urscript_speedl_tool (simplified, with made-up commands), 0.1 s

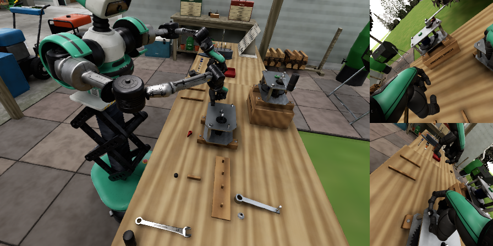R 163 487 774, 0 100 0, 43 0 90, 1, tips 9 34 107, 26 57 107, 6 44 71, -10 41 63, -21 40 57. L 195 424 980, 0 100 0, -100 0 10, 16, tips 17 -25 106, 17 -68 107, 6 -43 74, -10 -40 66, -21 -39 60. Base. Camera 1447, 3 62 78, 100 -5 0

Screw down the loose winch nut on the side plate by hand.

right: speedl(in_tool([0.000, 0.000, 0.000, 0.00, 0.00, 0.00]), a=5)
right: rq_move(255)
right: set_thumb([0.000, 0.000, 0.000])
right: set_index([-0.017, 0.008, 0.004])
right: set_middle([0.000, 0.000, 0.000])
right: set_ring([0.000, 0.000, 0.000])
right: set_little([0.000, 0.000, 0.000])
left: speedl(in_tool([0.000, 0.000, 0.000, 0.00, 0.00, 0.00]), a=5)
left: rq_move(212)
left: set_thumb([0.000, 0.000, 0.000])
left: set_index([0.000, 0.000, 0.000])
left: set_middle([0.000, 0.000, 0.000])
left: set_ring([0.000, 0.000, 0.000])
left: set_little([0.000, 0.000, 0.000])
set_base([0.000, 0.000, 0.00])
